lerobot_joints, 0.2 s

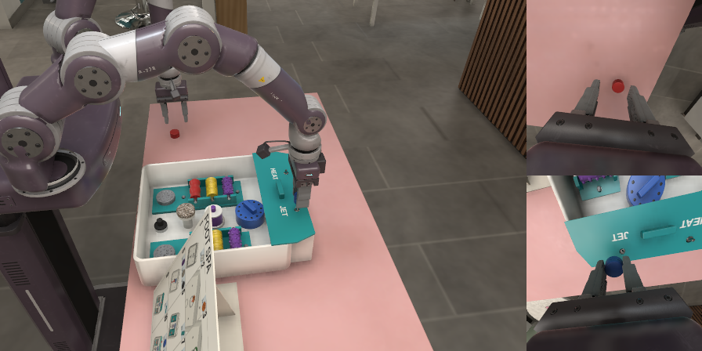R joints -5 55 11 71 0 43 5, 560 -141 949, 0 0 -100, -1 100 0, 31. L joints 41 26 52 105 -8 -3 58, 251 354 870, 0 -1 -100, -100 -2 0, 50. Torso joints 802. Base. Camera 380 -839 1637, 10 75 -66, 99 -13 0
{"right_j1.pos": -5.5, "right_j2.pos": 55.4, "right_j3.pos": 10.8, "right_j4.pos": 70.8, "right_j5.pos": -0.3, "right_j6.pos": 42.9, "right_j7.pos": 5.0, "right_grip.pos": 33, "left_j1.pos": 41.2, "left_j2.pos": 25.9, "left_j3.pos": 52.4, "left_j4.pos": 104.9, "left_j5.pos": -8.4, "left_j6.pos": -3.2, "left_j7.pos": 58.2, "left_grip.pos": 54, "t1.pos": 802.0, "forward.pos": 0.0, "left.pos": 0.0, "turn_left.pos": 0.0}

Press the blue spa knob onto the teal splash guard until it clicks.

{"right_j1.pos": -6.5, "right_j2.pos": 55.4, "right_j3.pos": 10.9, "right_j4.pos": 70.9, "right_j5.pos": -0.1, "right_j6.pos": 42.7, "right_j7.pos": 5.9, "right_grip.pos": 25, "left_j1.pos": 45.9, "left_j2.pos": 26.3, "left_j3.pos": 58.0, "left_j4.pos": 97.9, "left_j5.pos": -6.3, "left_j6.pos": -2.3, "left_j7.pos": 51.4, "left_grip.pos": 54, "t1.pos": 802.0, "forward.pos": 0.1, "left.pos": 0.1, "turn_left.pos": 0.0}
